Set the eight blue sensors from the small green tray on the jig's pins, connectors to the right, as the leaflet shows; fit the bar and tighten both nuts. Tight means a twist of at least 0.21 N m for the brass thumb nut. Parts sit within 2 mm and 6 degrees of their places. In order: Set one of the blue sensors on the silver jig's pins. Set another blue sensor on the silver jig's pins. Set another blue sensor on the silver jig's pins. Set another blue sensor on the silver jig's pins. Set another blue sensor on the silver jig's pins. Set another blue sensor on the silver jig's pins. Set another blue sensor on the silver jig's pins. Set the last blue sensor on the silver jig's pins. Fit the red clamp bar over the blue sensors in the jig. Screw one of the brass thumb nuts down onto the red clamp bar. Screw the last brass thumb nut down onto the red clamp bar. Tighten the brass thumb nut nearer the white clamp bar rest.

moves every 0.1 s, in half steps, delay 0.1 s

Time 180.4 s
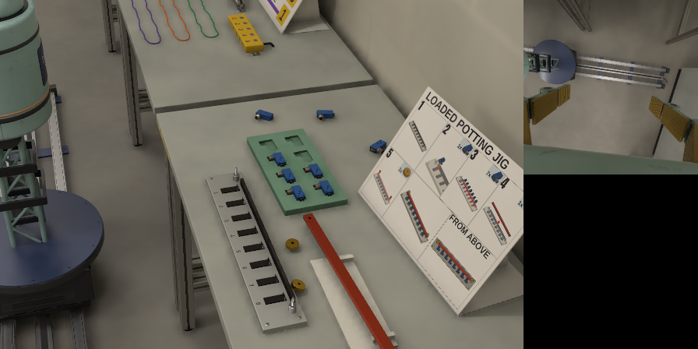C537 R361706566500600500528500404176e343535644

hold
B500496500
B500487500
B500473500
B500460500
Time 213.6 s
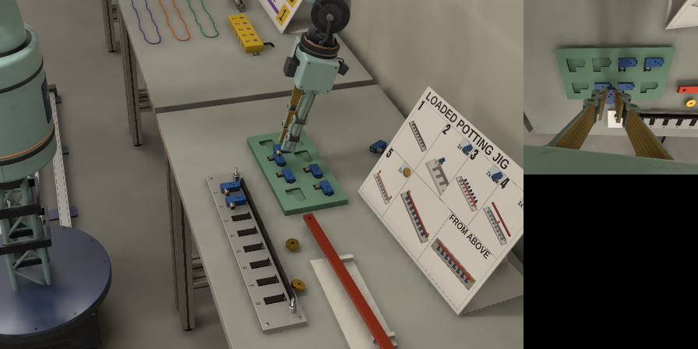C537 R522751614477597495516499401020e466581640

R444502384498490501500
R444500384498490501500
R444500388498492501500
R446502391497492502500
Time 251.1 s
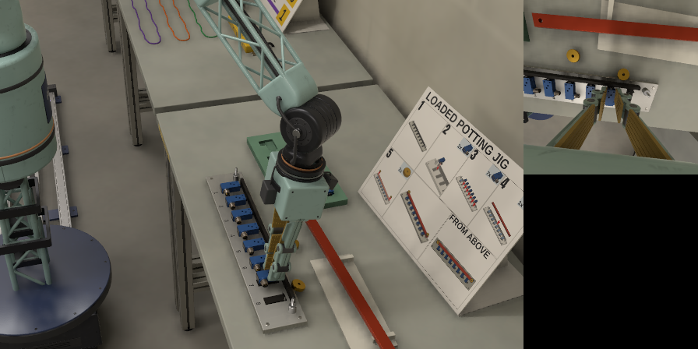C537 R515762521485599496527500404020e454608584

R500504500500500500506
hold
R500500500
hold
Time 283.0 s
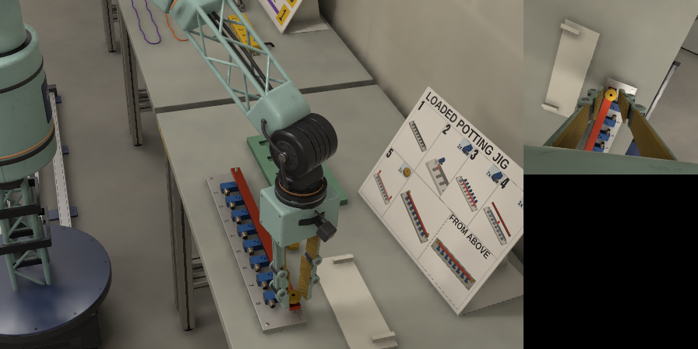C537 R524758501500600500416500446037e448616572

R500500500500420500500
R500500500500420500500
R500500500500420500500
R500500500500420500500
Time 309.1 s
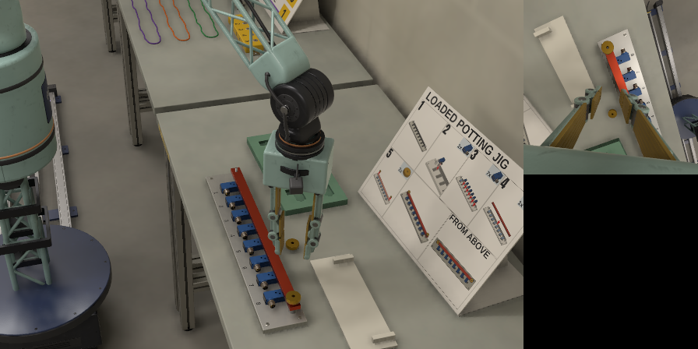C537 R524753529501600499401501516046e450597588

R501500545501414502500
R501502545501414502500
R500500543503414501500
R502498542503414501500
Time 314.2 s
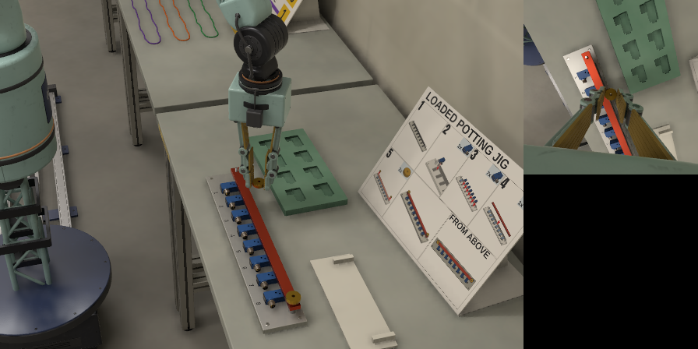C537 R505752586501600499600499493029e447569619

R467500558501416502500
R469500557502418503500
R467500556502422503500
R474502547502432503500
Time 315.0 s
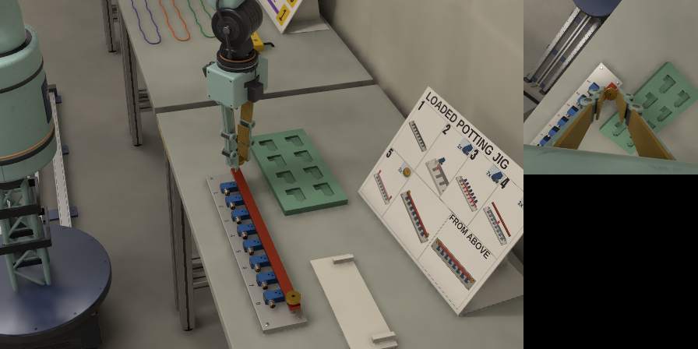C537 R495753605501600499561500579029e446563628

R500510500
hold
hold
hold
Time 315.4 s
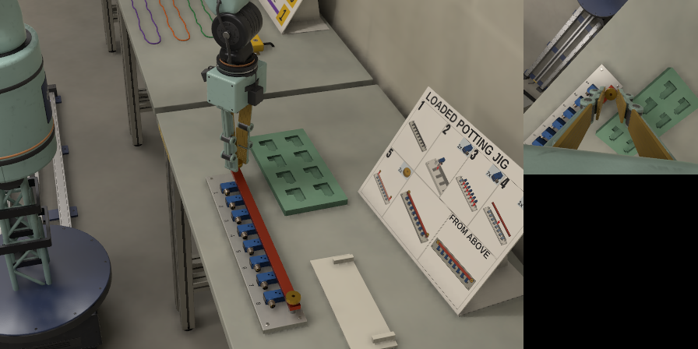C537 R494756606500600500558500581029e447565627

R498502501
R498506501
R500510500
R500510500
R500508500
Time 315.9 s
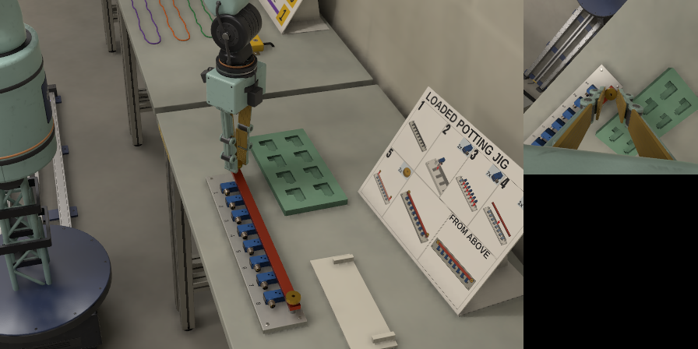C537 R494757606500600500558500581029e448565627

R500506500500506500500
R500504500500534500500
R500504500500564500500
R500504500500578500500
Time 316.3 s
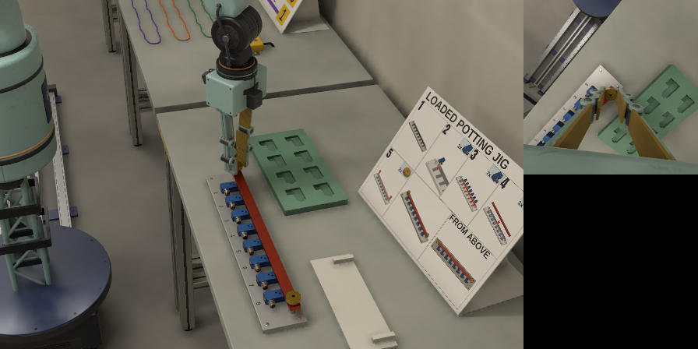C537 R494758606500600500571500570029e448566626

R500504500500580500500
R500504500500580500500
R500504500500582500500
R501504502500582500500
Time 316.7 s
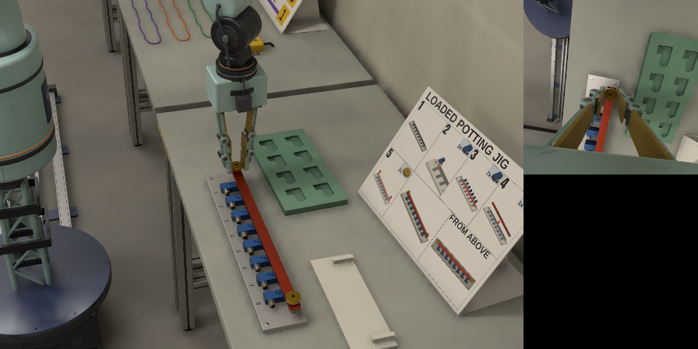C537 R494758605500600500598500518029e448566626

R501504502500582500500
R501504502500580500500
R500504500502580499500
R500504500502582499500
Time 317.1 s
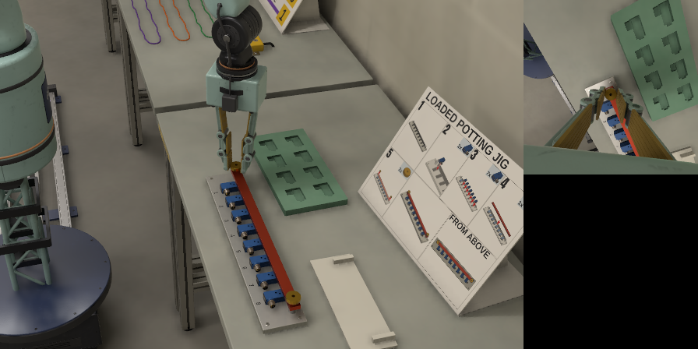C537 R494758605500600499594500466029e449566627

R500504500500582500500
R501504502498580501500
R501504502500580500500
R501504502501580497500
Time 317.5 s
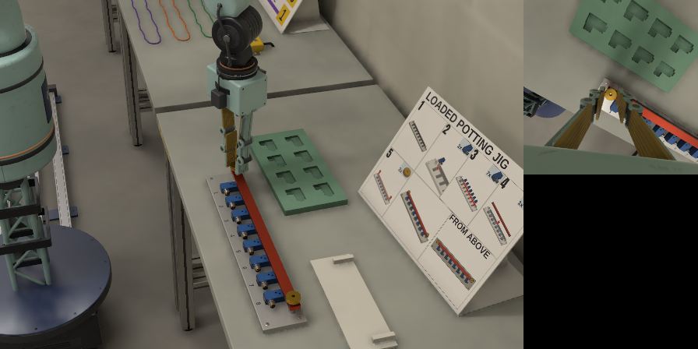C537 R494758606499600499552500415029e449566627

R500504500501582497500
R502504499500582500500
R502504499501582502500
R503504501500580500500
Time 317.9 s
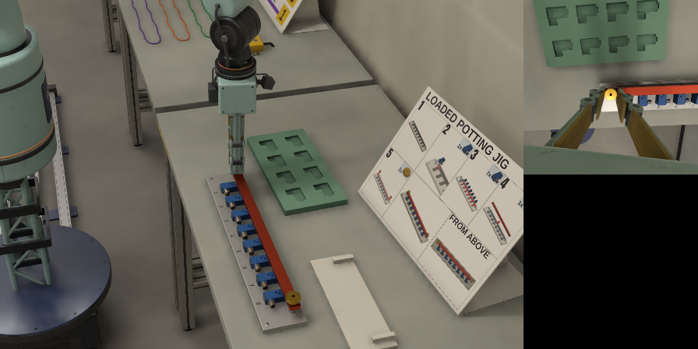C537 R494758606500600500502500400029e448566626

R500504500501580497500
R502504499501582497500
R502504499500582500500
R502502499501580502500
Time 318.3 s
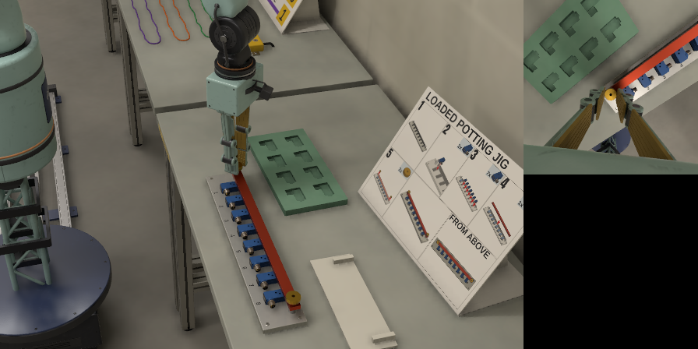C537 R494758606501600500439500421029e449566627

R502502499500580500500
R502502499500582500500
R502502499500582500500
R500502500499582498500
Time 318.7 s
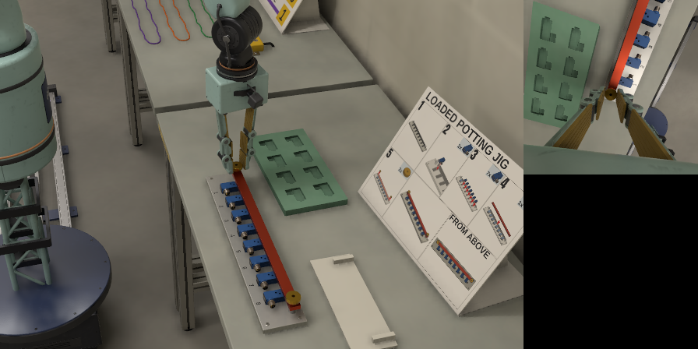C537 R494758606500600500407500462029e449566626

R500502500499582498500
R500502500500580500500
R502502499504580499500
R500502500502580499500
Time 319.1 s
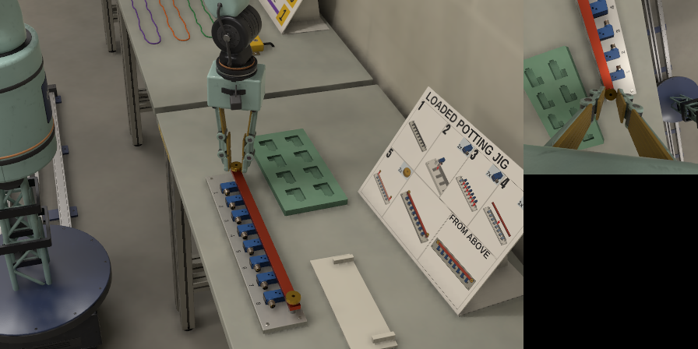C537 R494758606500600500404500529029e448566626

R499502498497582499500
R500502500497580502500
R500502500502580499500
R500502500503580498500
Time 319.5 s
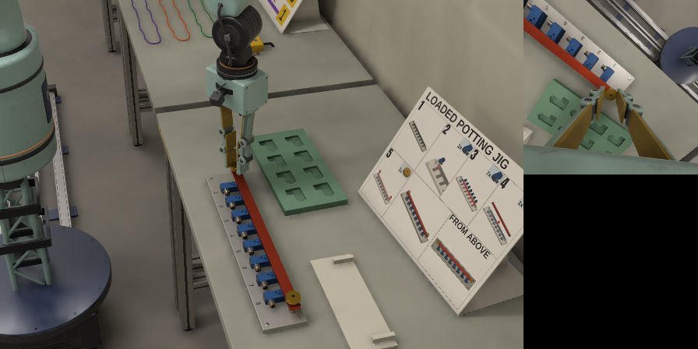C537 R494758606499600499432501573029e449566627

R500502500500580500500
R500502500499580503500
R500502500500580500500
R500502500501578497500
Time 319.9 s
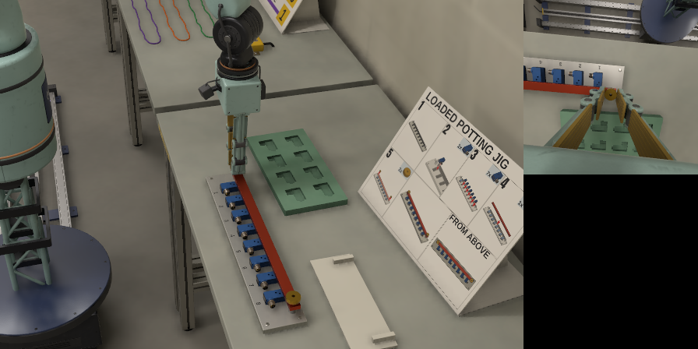C537 R494758606499600499485500599029e449567627

R500502500499552498500
hold
hold
hold
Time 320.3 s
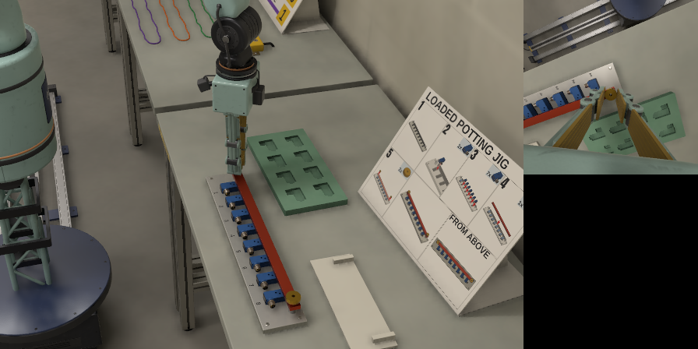C537 R494758606500600500523500597029e449566626

R500502500500496500515
R500502500500486500508
R500500500500460500500
R500498500500434500500
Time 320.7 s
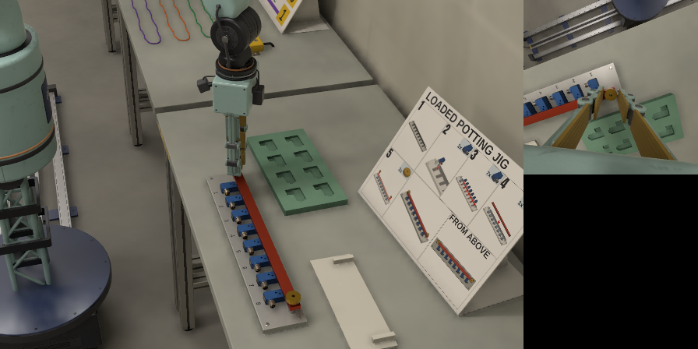C537 R494758606500600500515500599038e449566626

R500500500500422500500
R500502500500418500500
R500500500500418500500
R500498500500420500500
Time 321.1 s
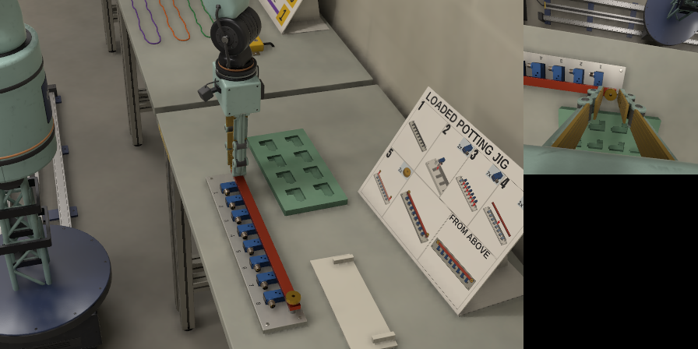C537 R494758606500600500457500590037e449566626

R500500500500420500500
R500500500500420500500
R500500500500420500500
R500500500500420500500
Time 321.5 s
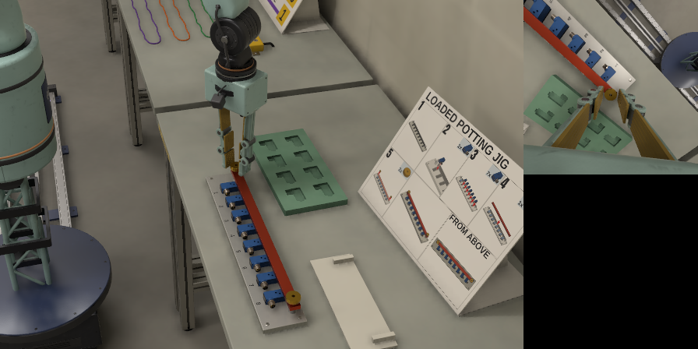C537 R494758606501600500417501556037e449566626

R500500500500420500500
R500500500500420500500
R500500500498420501500
R500500500498420501500
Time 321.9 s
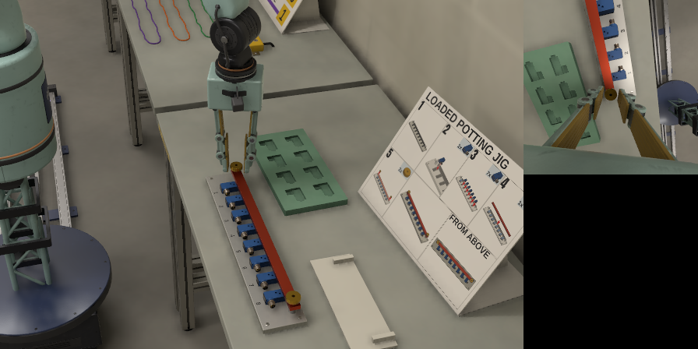C537 R494758606501600500400501500037e448566626

R500500500500422500500
R500500500500420500500
R500500500500420500500
R500500500500420500500
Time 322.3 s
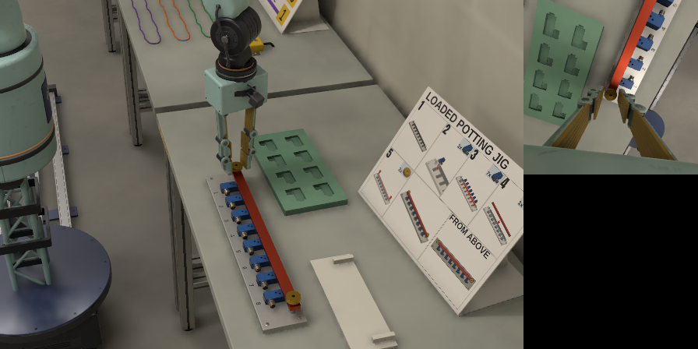C537 R494758606500600500418500443037e449566626

R499500498500420500500
R500500500500420500500
R500500500500420500500
R500500500500420500500
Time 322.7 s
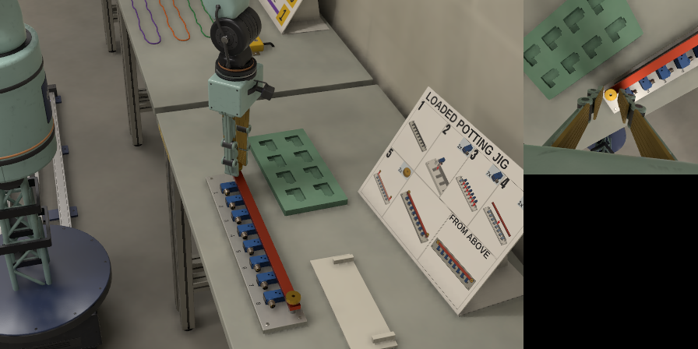C537 R494758606500600500472500404037e449566626

R500500500500420500500
R500500500500420500500
R500500500500420500500
R500500500500420500500
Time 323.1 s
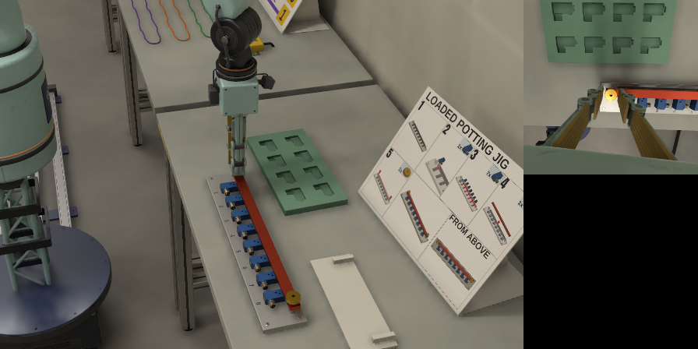C537 R494758606500600500524500403037e449566626

R500500500500420500500
R500500500499420498500
R500500500499420498500
R500500500500420500500
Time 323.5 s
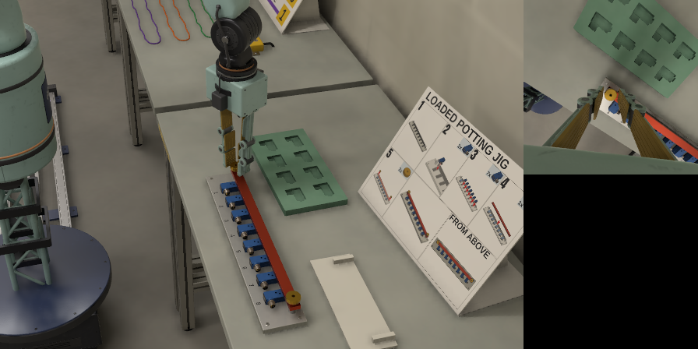C537 R494758606500600500575500434037e449566626

R502500499498420501500
R500502500500420500500
R498500501500420500500
R499500498500420500500
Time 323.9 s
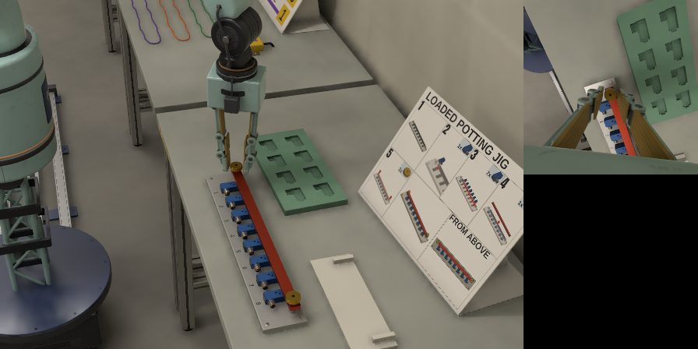C537 R494758606500600500599500489037e449567626

R500500500500420500500
R500500500500420500500
R500500500500420500500
R500500500500420500488
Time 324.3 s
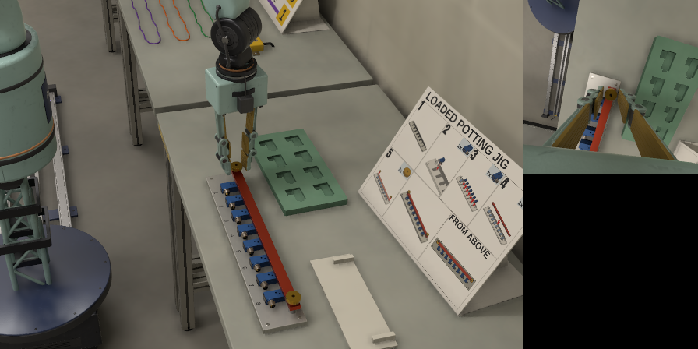C537 R494758606500600500588500547037e449567626

R500500500500438500500
R500500500500466500500
hold
R500500500500506500500
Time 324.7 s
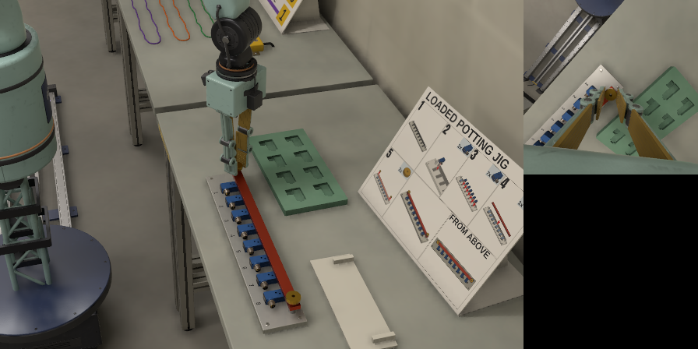C537 R494758606500600500559500581029e449567626

R500500500500530500495
R500500500500558500500
R500500500500576500500
R500500500500580500500
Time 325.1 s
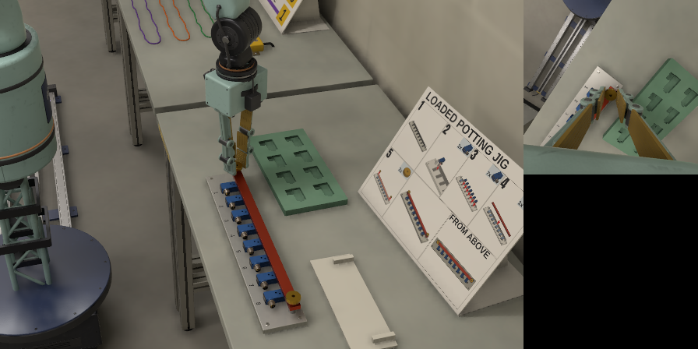C537 R494758606500600500575500566029e449567626

R500500500500580500500
R500500500500580500500
R500500500500580500500
R500500500500580500500
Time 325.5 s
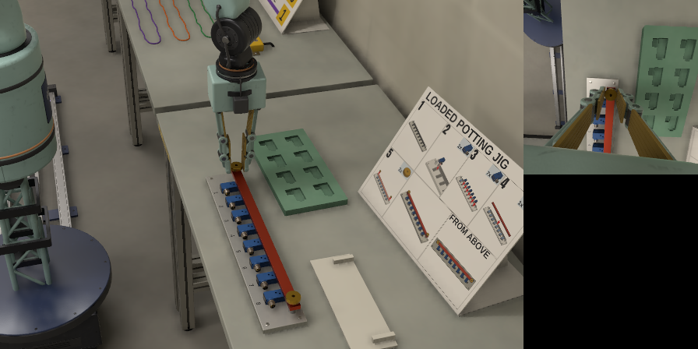C537 R494758606500600500600500505028e449567626

R500500500500580500500
R500500500500580500500
R500500500500580500500
R500498500500580500500
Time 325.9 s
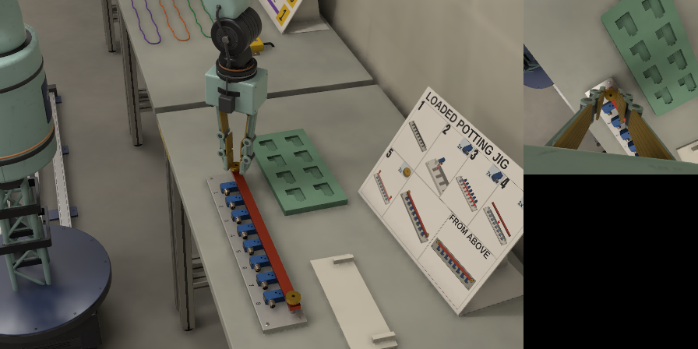C537 R494758606500600500585500447028e449567626

R500498500500580500500
R500498500500580500500
R500498500500580500500
R500498500500580500500
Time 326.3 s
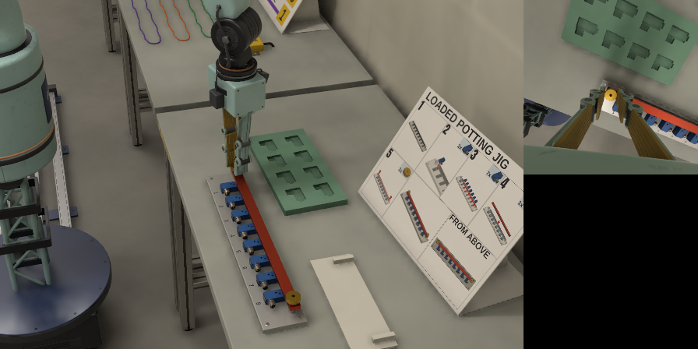C537 R494758606500600500540500408028e449567626

R500498500500580500500
R500498500500580500500
R500498500500580500500
R500498500500580500500
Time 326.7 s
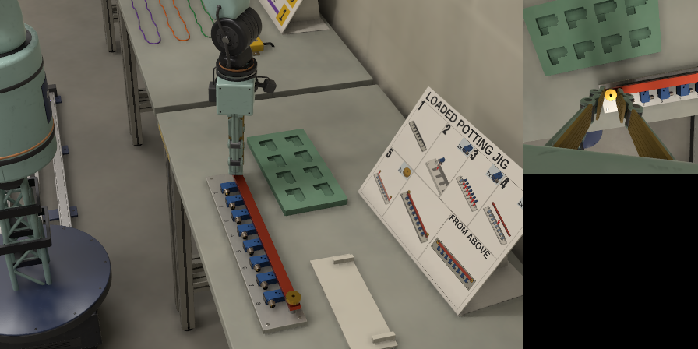C537 R494758606500600500488500401028e449567626

R500498500500580500500
R500498500500580500500
R500498500500580500500
R500498500500580500500
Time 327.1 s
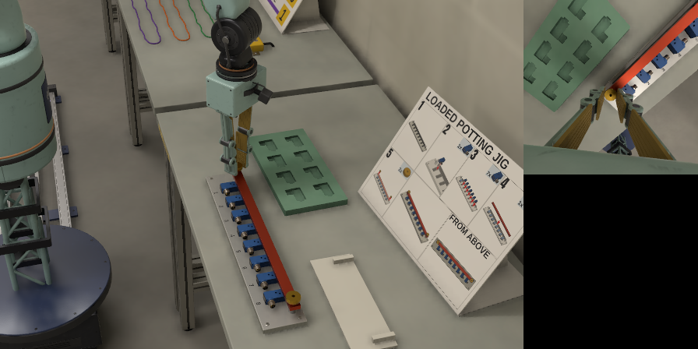C537 R494758606500600500434500425028e449567626

R500498500500580500500
R500498500500580500500
R500498500500580500500
R500498500500580500500
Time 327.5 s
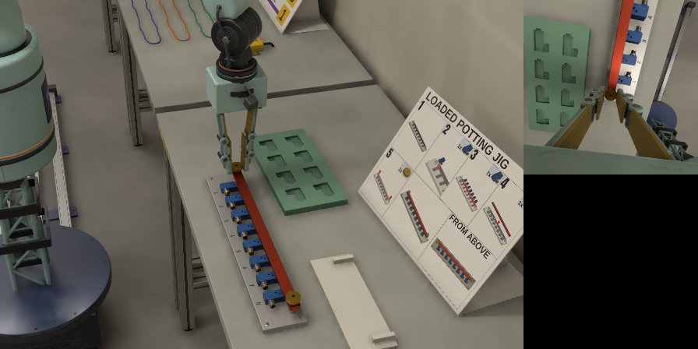C537 R494758606500600500401500483028e449567626

R500498500500580500500
R500498500500580500500
R500498500500580500500
R500498500500580500500
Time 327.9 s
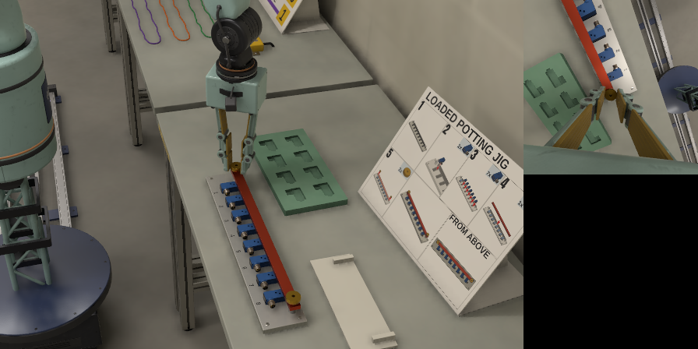C537 R494758606500600500406500535028e449567626

R500498500500580500500
R500498500500580500500
R500498500500580500500
R500498500500580500500
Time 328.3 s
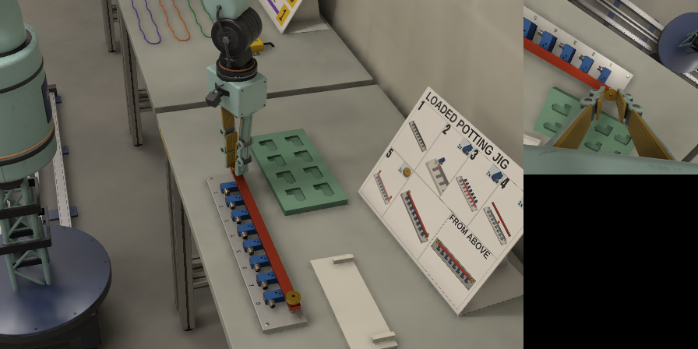C537 R494758606500600500450500586028e449567626

R500498500500580500500
R500498500500580500500
R500498500500572500515
R500498500500544500508
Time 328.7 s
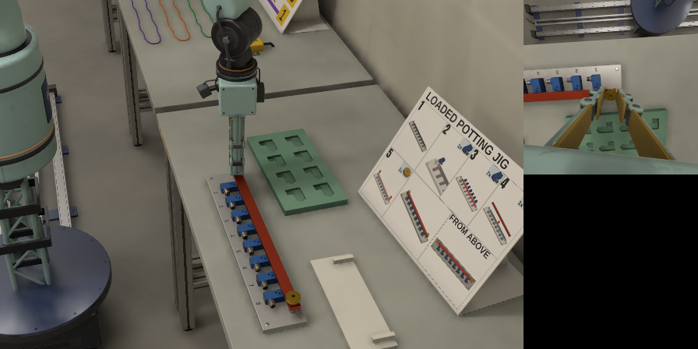C537 R494758606500600500500500600029e449567626

R500498500500520500500
hold
hold
hold
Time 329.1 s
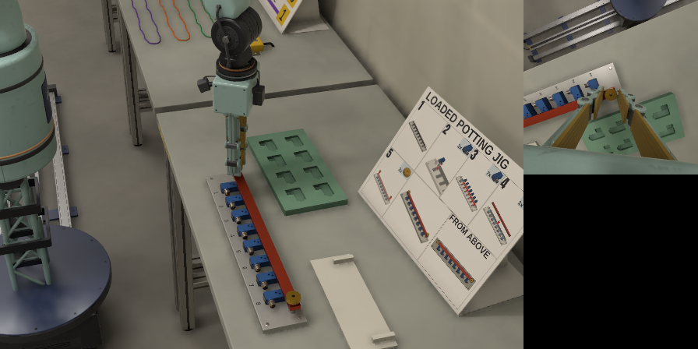C537 R494758606500600500522500598037e449567626

hold
hold
R500500500500466500500
R500500500500432500500
R500500500500420500500
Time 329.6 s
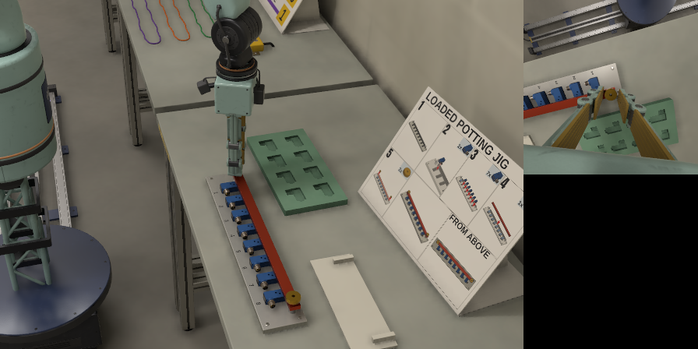C537 R494758606500600500497500600037e449567626

R500500500500420500500
R500500500500420500500
R500500500500418500500
R500500500500420500500
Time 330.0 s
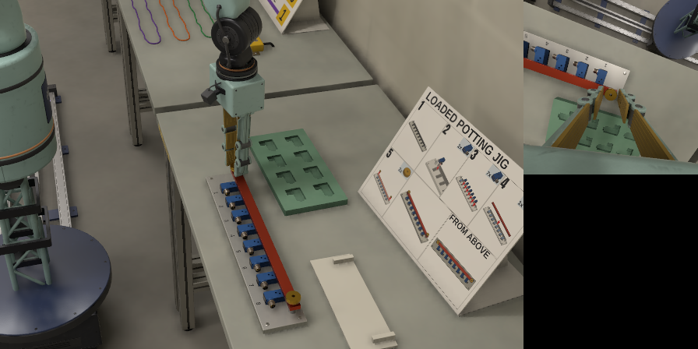C537 R494758606500600500447500585037e449567626

R500500500500420500500
R500500500500420500500
R500500500500420500500
R500500500500420500500
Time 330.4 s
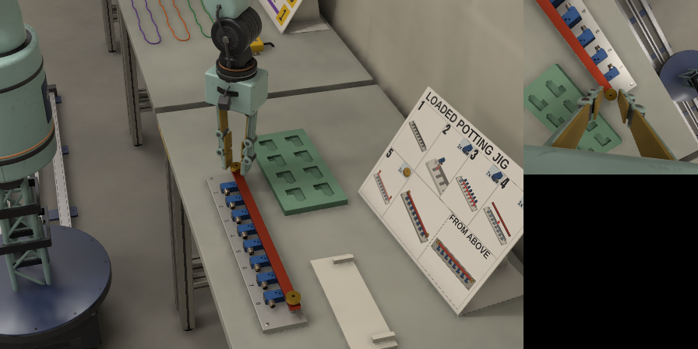C537 R494758606500600500408500539037e449567626

R500500500500420500500
R500500500500420500500
R500500500500420500500
R500500500500420500500
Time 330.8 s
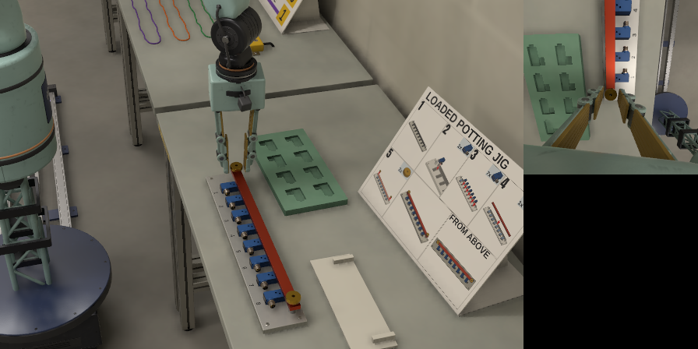C537 R494758606500600500404500472037e449567626

R500500500500420500500
R500500500500418500500
R500500500500420500500
R500500500500420500500
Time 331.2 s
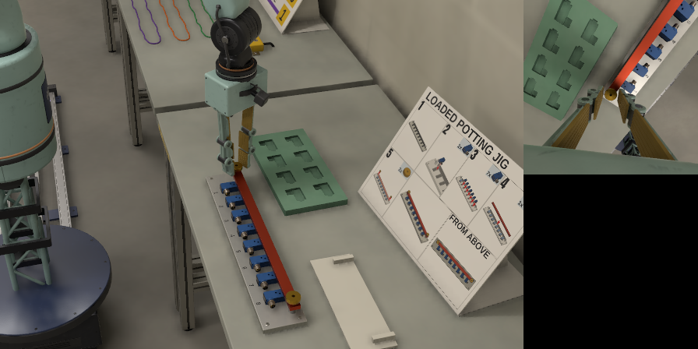C537 R494758606500600500437500422037e449567626

R500500500500420500500
R500500500500420500500
R500500500500420500500
R500500500500418500500
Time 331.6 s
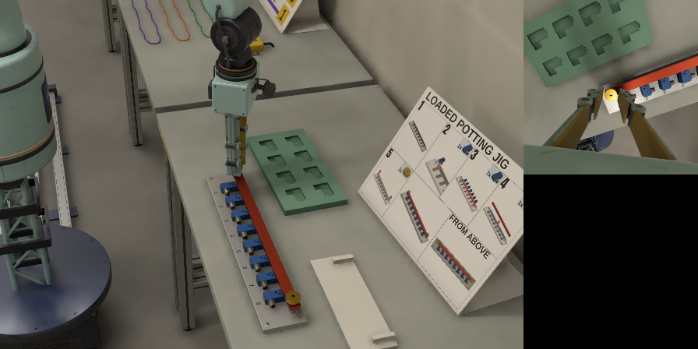C537 R494758606500600500485500401037e449567626

R500500500500420500500
R500500500500420500500
R500500500500420500500
R500500500500420500500
